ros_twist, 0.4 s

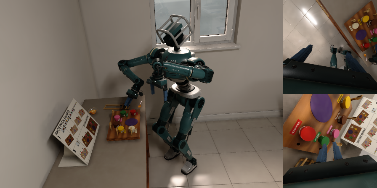R 493 -96 119, 69 -1 -73, 70 30 65, 20. L 470 299 351, 0 0 -100, 0 -100 0, 110. Base. Camera 1215 1235 1017, -48 -74 -47, -81 59 -9

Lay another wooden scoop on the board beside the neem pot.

right_twist: {linear: {x: 0.054, y: -0.164, z: -0.057}, angular: {x: 1.20, y: 0.11, z: -0.50}}
right_gripper: {position: 0.020}
left_twist: {linear: {x: 0.000, y: 0.000, z: 0.000}, angular: {x: 0.00, y: 0.00, z: 0.00}}
left_gripper: {position: 0.110}
cmd_vel: {linear: {x: 0.000, y: 0.000}, angular: {z: 0.000}}
